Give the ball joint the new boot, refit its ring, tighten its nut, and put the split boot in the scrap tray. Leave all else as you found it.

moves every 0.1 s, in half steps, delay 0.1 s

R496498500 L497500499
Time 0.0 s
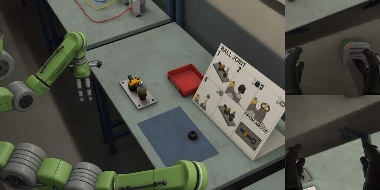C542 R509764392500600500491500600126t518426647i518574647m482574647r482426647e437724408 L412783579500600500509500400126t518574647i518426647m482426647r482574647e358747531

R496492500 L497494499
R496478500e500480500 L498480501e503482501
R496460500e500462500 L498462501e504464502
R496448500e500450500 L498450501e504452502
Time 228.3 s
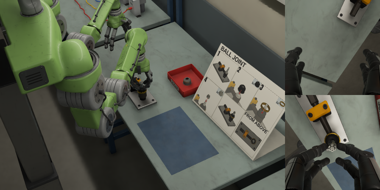C542 R474786581500600500600500502020t518482647i518518646m482515646r482485646e452729507 L449770650500600500435500424126t518574646i518426646m482426647r482574647e415728584

Rt500505500m500495500r500504500
Rt500499500m500495500r500504500
Rt500499500m500495500r500504500
Rm500495500r500504500
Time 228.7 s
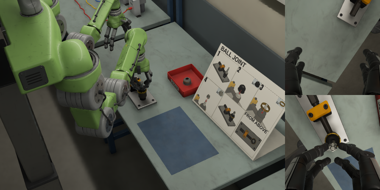C542 R474786581500600500600500502019t518485647i518520647m482510647r482490646e452729507 L448770650500600500435500424126t518574646i518426646m482426647r482574647e415728584

Rm500495500r500505500
Rr500505500
Rt500505498i500493498m500495497r500505498
Rt500511495i500484494m500486492r500513492
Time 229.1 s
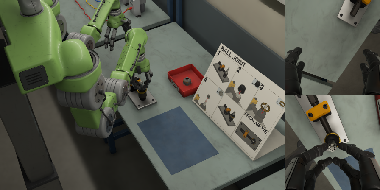C542 R474786581500600500600500502020t518484647i518520647m482506647r482493647e452729507 L449770650500600500435500424126t518574646i518426646m482426647r482574647e415728584

Rt500517492i500476490m500478487r500521487
Rt500517493m500478487r500522487
Rt500516493i500480491
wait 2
R496498498502516499500
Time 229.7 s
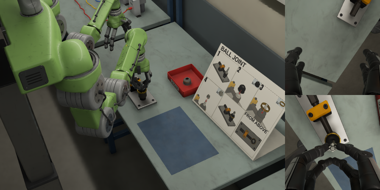C542 R474786581500600500600500502011t518487646i518515645m482505645r482494645e452729507 L449770650500600500435500424126t518574646i518426646m482426647r482574647e415728584

R494498499502532499500
R493498497500538500500
R494498499500540500500
R493498500500540500500
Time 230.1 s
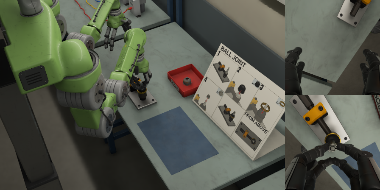C542 R472786582500600500598500481011t518487646i518515645m482505645r482494645e452730508 L449770650500600500435500424126t518574646i518426646m482426647r482574647e415728584

R493496500500540500500
R493498500500540500500
R493498500502540499500
R493498500502540499500
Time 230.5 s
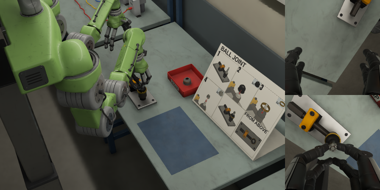C542 R471786582500600500590500456011t518488646i518515645m482505645r482494645e451731508 L449770650500600500435500424126t518574646i518426646m482426647r482574647e415728584

R494498502500538500500
R494498502500538500500
R494496502500540500500
R495496503500540500500
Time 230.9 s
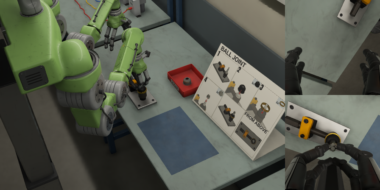C542 R470786583500600500571500430011t518488646i518515645m482505645r482494645e451733509 L449770650500600500435500424126t518574646i518426646m482426647r482574647e415728584

R495498503500540500500
R497498502502540499500
R497498502502540499500
R497498502500540500500
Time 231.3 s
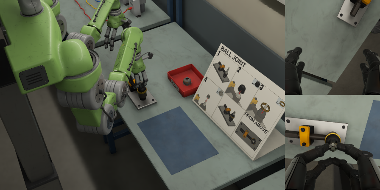C542 R469786584500600500551500414011t518488646i518515645m482505645r482494645e451733510 L449770650500600500435500424126t518574646i518426646m482426647r482574647e415728584

R497498502500538500500
R497498502500538500500
R498496504500538500500
R499498503502540499500
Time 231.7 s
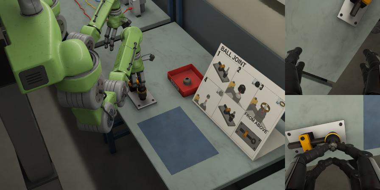C542 R469786586500600499521499402011t518488646i518515645m482505645r482494645e451734511 L449770650500600500435500424126t518574646i518426646m482426647r482574647e415728584

R499498503502540499500
R499496503500540500500
R499498503500540500500
R500498504500540500500
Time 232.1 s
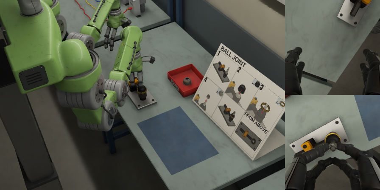C542 R469786587500600500495500400011t518488646i518515645m482505645r482494645e451734512 L448770650500600500435500424126t518574646i518426646m482426647r482574647e415728584

R501498502500538500500
R501498502500538500500
R501498502502540499500
R501498502502540499500
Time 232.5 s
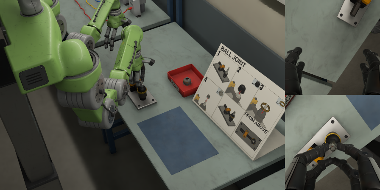C542 R469786588500600499464499407011t518488646i518515645m482505645r482494645e451734514 L449770650500600500435500424126t518574646i518426646m482426647r482574647e415728584

R502498503500540500500
R504498502500540500500
R503498501500540500500
R503498501500538500500
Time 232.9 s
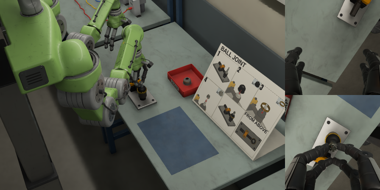C542 R470786590500600500441500419011t518488646i518515645m482505645r482494645e452735515 L449770650500600500435500424126t518574646i518426646m482426647r482574647e415728584

R504498502500538500500
R504498502500540500500
R506498501500540500500
R506498501500540500500
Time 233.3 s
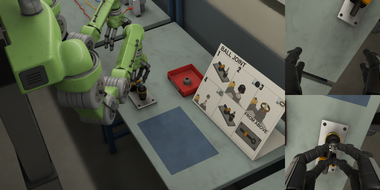C542 R471786591500600499420500439011t518488646i518515645m482505645r482494645e452734516 L449770650500600500435500424126t518574646i518426646m482426647r482574647e415728584

R506498501502540499500
R504498500502538499500
R504498500500538500500
R504498500500540500500
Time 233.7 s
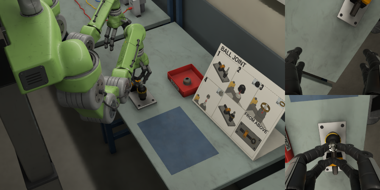C542 R473786591500600500405500468011t518488646i518515645m482505645r482494645e453735517 L449770650500600500435500424126t518574646i518426646m482426647r482574647e415728584

R504498500500540500500
R506498498500540500500
R505498497500538500500
R505498497500538500500
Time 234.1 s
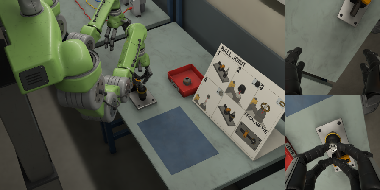C542 R474787591500600500400500493011t518488646i518515645m482505645r482494645e454735517 L449770650500600500435500424126t518574646i518426646m482426647r482574647e415728584

R505500497500540500500
R505498497502540499500
R505498497502540499500
R505498497500540500500
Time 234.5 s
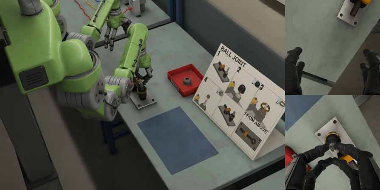C542 R475787591500600500402500522011t518488646i518515645m482505645r482494645e454736517 L449770650500600500435500424126t518574646i518426646m482426647r482574647e415728584

R506498494500540500500
R506498494500540500500
R506498494500538500500
R506498494500538500500
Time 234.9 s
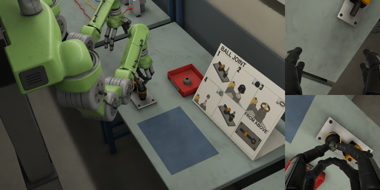C542 R477787590500600500415500552011t518488646i518515645m482505645r482494645e455736517 L448770650500600500435500424126t518574646i518426646m482426647r482574647e415728584

R505498492500540500500
R505500492500540500500
R503500493500540500500
R503500493500540500500
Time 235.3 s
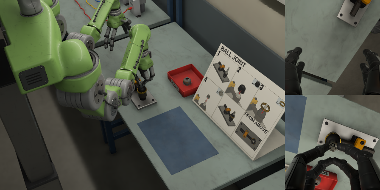C542 R478787589499600500433500574011t518488646i518515645m482505645r482494645e456737516 L448770650500600500435500424126t518574646i518426646m482426647r482574647e415728584

R503500493500538500500
R503500493500538500500
R503500491502540499500
R502500492502540499500
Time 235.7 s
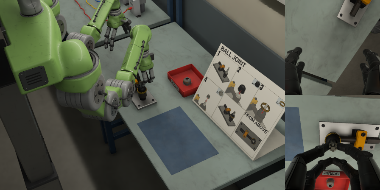C542 R478787588499600500454500589011t518488646i518515645m482505645r482494645e456738516 L449770650500600500435500424126t518574646i518426646m482426647r482574647e415728584

R502500492500540500500
R502500492500540500500
R502500492500540500500
R500500493500540500500
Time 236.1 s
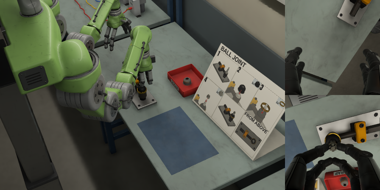C542 R479787587499600500481500598011t518488646i518515645m482505645r482494645e456740514 L448770650500600500435500424126t518574646i518426646m482426647r482574647e415728584

R500500493500540500500
R499500491499540498500
R499500491499540498500
R499500491500538500500
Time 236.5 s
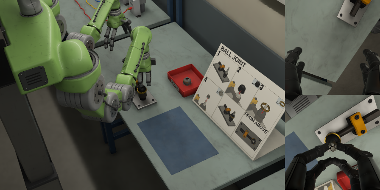C542 R479787585500600500511500599011t518488646i518515645m482505645r482494645e456741514 L448770650500600500435500424126t518574646i518426646m482426647r482574647e415728584

R499500491500540500500
R499500491500540500500
R497500492500536500500
R498500494500524500500
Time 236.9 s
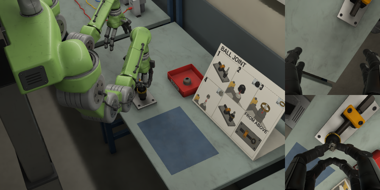C542 R478787584500600500538500592011t518488646i518515645m482505645r482494645e455742513 L448770650500600500435500424126t518574646i518426646m482426647r482574647e415728584

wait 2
Rt500512495i499485494m500483492r500516492
Rt500504498i500495498m500494497r500506497
Rt500499500i500501500m500501500r500499500
Rt500499500i500501500m500501500r500499500
Rt500499500i500502500m500502500r500499500
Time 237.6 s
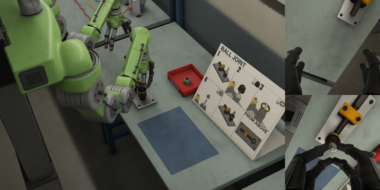C542 R478787584499600500548500588015t518485646i518516645m482507646r482492646e455743512 L449770650500600500435500424126t518574646i518426646m482426647r482574647e415728584

Rt500498500i500502500m500502500r500498500
Rt500495500i500506500m500507500r500493500
Rt500491500i500508501m500514500r500487500
Rt500494500i500506501r500488501
Rt500498500i500502501m500509501
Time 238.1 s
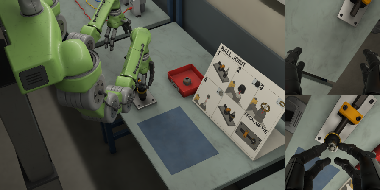C542 R478787584500600500548500588025t518480646i518521645m482513646r482486646e455743512 L449770650500600500435500424126t518574646i518426646m482426647r482574647e415728584

R499498498502498499500
R499498498502488499500i500499500r500498500
R500498500500474500500i500499500m500501500
R501498502500460500500
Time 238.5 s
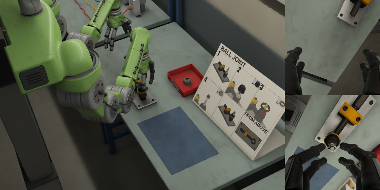C542 R478787584500600500543500590030t518478646i518523646m482522647r482478647e455742512 L449770650500600500435500424126t518574646i518426646m482426647r482574647e415728584

R502498506500446500500
R501498509500430500500
R499498513500416500500
R498498511500412500500
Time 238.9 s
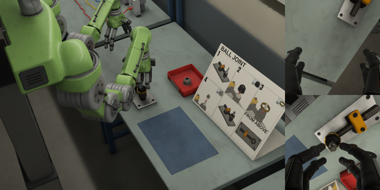C542 R479787586500600500500500600029t518478646i518523646m482522647r482478646e456740514 L449770650500600500435500424126t518574646i518426646m482426647r482574647e415728584

R494498509500410500500
R493496507502410499500
R491498508500410500500
R488498508500410500500
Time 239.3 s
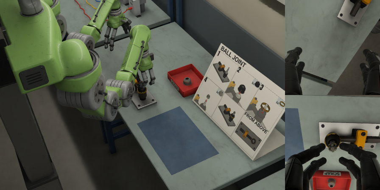C542 R478787589500600500439500579029t518478646i518523646m482522647r482478646e455738516 L449770650500600500435500424126t518574646i518426646m482426647r482574647e415728584

R487498506501410502500
R487500501500412500500
R487500501500412500500
R484498498500410500500
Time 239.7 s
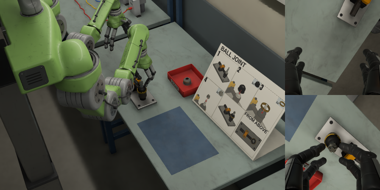C542 R475787591500600499403500526029t518478646i518523646m482522647r482478646e454736517 L449770650500600500435500424126t518574646i518426646m482426647r482574647e415728584

R485498495501410502500
R484498494500410500500
R486496493502410499500
R487496491502412499500
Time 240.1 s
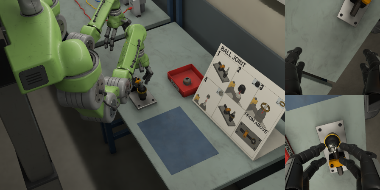C542 R472787591500600499405500469029t518478646i518523646m482522647r482478646e453735517 L449770650500600500435500424126t518574646i518426646m482426647r482574647e415728584

R488498489500410500500
R490498488500410500500
R493498485500412500500
R495498484500412500500
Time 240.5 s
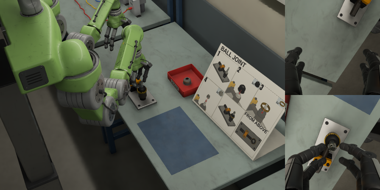C542 R470787589500600500450500413029t518478646i518523646m482522647r482478646e451735514 L449770650500600500435500424126t518574646i518426646m482426647r482574647e415728584

R496498483500410500500
R498498482500410500500
R501500483500410500500
R504498483500410500500
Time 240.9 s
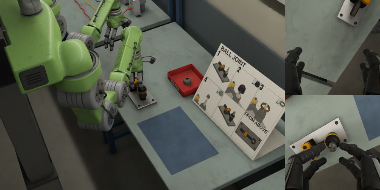C542 R469787586500600500513500401029t518478646i518523646m482522647r482478646e451735511 L449770650500600500435500424126t518574646i518426646m482426647r482574647e415728584

R505498485500412500500
R507498486500412500500
R509498487500410500500
R510498489500410500500
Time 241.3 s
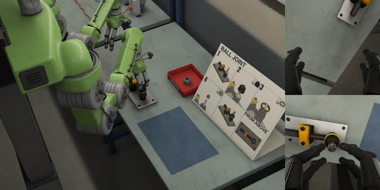C542 R471787583500600500570500429029t518478646i518523646m482522647r482478646e451733508 L449770650500600500435500424126t518574646i518426646m482426647r482574647e415728584

R511498491500412500500
R510498494500422500500
R508498495500436500500
R507500496500452500500
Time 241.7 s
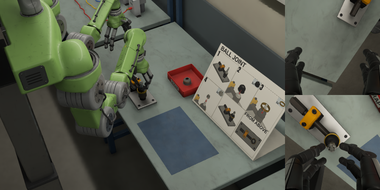C542 R473786582500600500597500476029t518478646i518523646m482522647r482478646e452732508 L449770650500600500435500424126t518574646i518426646m482426647r482574647e415728584

R503498498500466500500
R501498497500480500500
hold
hold
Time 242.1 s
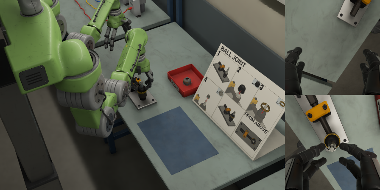C542 R474786582500600500600500502029t518478646i518523646m482522647r482478646e452730508 L449770650500600500435500424126t518574646i518426646m482426647r482574647e415728584

hold
Rm500499500r500501500
Rt500505499i500493498m500492498r500507498
Rt500502500i500498500m500498500r500502500
Rt500503499i500496499m500495499r500505499
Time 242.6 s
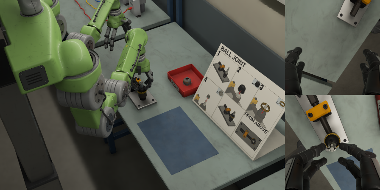C542 R474787582500600500600500503024t518480646i518520646m482519646r482481646e452730508 L449770650500600500435500424126t518574646i518426646m482426647r482574647e415728584

Rt500509497i500488496m500488496r500513496
Rt500501500i500498500m500498500r500502500
Rt500504499i500494498m500493498r500506498
Rt500509497i500487496m500489496r500511496
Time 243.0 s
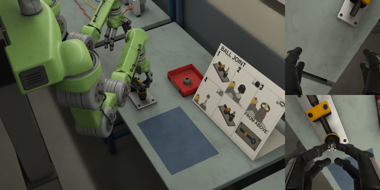C542 R474787582500600500600500503015t518484645i518515645m482512645r482487644e452730508 L449770650500600500435500424126t518574646i518426646m482426647r482574647e415728584

Rt500514494i500480491m500482491r500518491
Ri500482492m500486493r500514493
Rt500515494i500480491m500487494r500513494
hold
hold
Rt500514494
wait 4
R501500497
hold
hold
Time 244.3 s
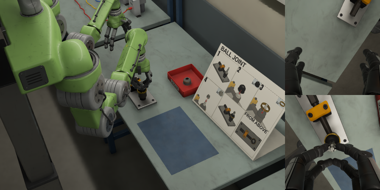C542 R474787582500600500600500503011t518486645i518513644m482505642r482494642e452730508 L448770650500600500435500424126t518574646i518426646m482426647r482574647e415728584

R498498497500516500500
R496498498500532500500
R494500499500540500500
R494500499502540499500
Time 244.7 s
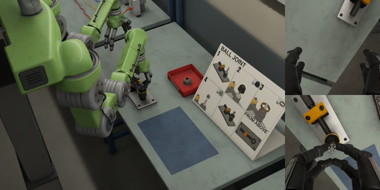C542 R473787582500600500599500484011t518486645i518513644m482505642r482494642e452731508 L448770650500600500435500424126t518574646i518426646m482426647r482574647e415728584

R494498499502540499500
R494498499500540500500
R496500500500540500500
R496500500500540500500
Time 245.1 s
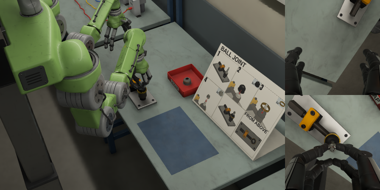C542 R472787582500600500592500460011t518486645i518513644m482505642r482494642e452732508 L448770650500600500435500424126t518574646i518426646m482426647r482574647e415728584

R496500500500540500500
R496500500500540500500
R496500500500540500500
R496500500500540500500
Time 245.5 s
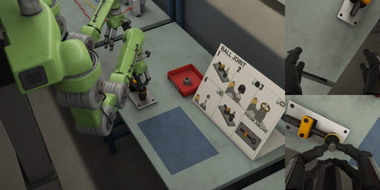C542 R471787583500600500574500432011t518486645i518513644m482505642r482494642e451734508 L448770650500600500435500424126t518574646i518426646m482426647r482574647e415728584

R495500503500540500500
R495500503499540498500
R497498502500540500500
R498500504500540500500
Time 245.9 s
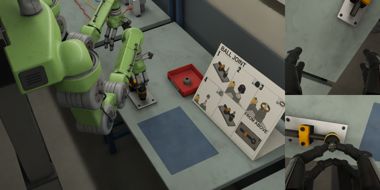C542 R470787584500600500554500416011t518486645i518513644m482505642r482494642e451734509 L449770650500600500435500424126t518574646i518426646m482426647r482574647e415728584

R498500504500540500500
R498500504500538500500
R498500504500538500500
R498500504500540500500
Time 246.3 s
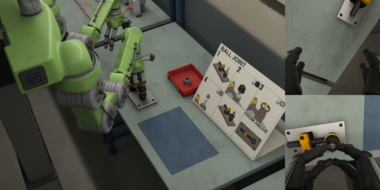C542 R469787585500600500528500404011t518486645i518514644m482505642r482494642e451735511 L448770650500600500435500424126t518574646i518426646m482426647r482574647e415728584

R499500503500540500500
R500500504500540500500
R500500504500540500500
R500500504500538500500
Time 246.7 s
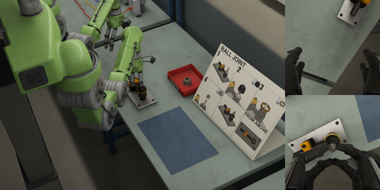C542 R469787587500600500499500400011t518487645i518514645m482505642r482494642e451735512 L448770650500600500435500424126t518574646i518426646m482426647r482574647e415728584

R502500503500538500500
R502500503502540499500
R502500503502540499500
R502500503500538500500
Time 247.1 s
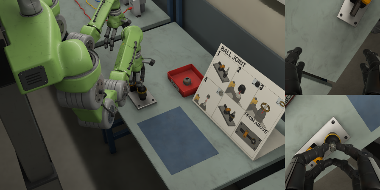C542 R470787588500600500467500406011t518487645i518514645m482505642r482494642e451735513 L448770650500600500435500424126t518574646i518426646m482426647r482574647e415728584

R502500503500538500500
R504500502500540500500
R504500502500540500500
R504500502500540500500
